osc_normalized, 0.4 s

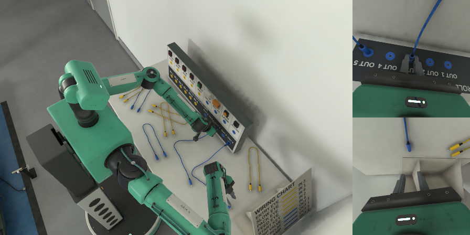R 405 -543 916, 10 -64 -77, 99 16 -1, 33. L 664 -182 870, 64 -8 -76, 13 99 0, 13. Base. Camera -26 -627 2127, 37 43 -82, 77 -64 0

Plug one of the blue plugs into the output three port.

[0.000, 0.000, 0.000, 0.000, 0.000, 0.000, 0.39, 0.000, 0.000, 0.000, 0.004, -0.002, 0.004, 0.52, 0.000, 0.000, 0.000]
